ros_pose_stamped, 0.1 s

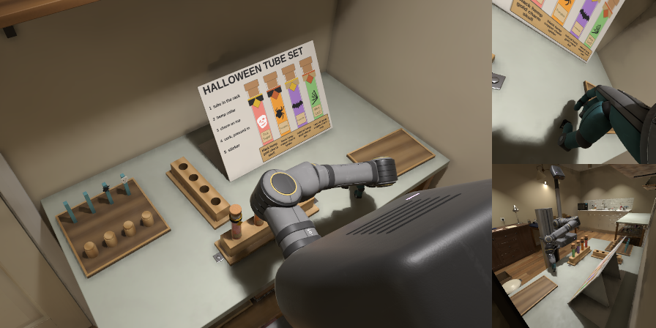R 363 -391 27, -2 2 -100, 79 -61 -2, 18, tips 14 18 90, 14 59 91, 5 37 63. Base. Camera -67 304 960, 55 -39 -74, -58 -82 0
pose: {position: {x: 0.3631, y: -0.3910, z: 0.0270}, orientation: {x: -0.898, y: -0.440, z: 0.004, w: 0.011}}
gripper: {position: 0.0177}
thumb: {thumb_x: 0.0141, thumb_y: 0.0176, thumb_z: 0.0902}
index: {index_x: 0.0140, index_y: 0.0592, index_z: 0.0914}
middle: {middle_x: 0.0052, middle_y: 0.0365, middle_z: 0.0626}
base: {forward: 0.0000, left: 0.0000, turn_left: 0.000}

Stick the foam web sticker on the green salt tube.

pose: {position: {x: 0.3643, y: -0.3981, z: 0.0267}, orientation: {x: -0.840, y: -0.543, z: 0.001, w: 0.003}}
gripper: {position: 0.0160}
thumb: {thumb_x: 0.0141, thumb_y: 0.0187, thumb_z: 0.0903}
index: {index_x: 0.0143, index_y: 0.0580, index_z: 0.0913}
middle: {middle_x: 0.0052, middle_y: 0.0366, middle_z: 0.0627}
base: {forward: 0.0000, left: -0.0002, turn_left: 0.000}
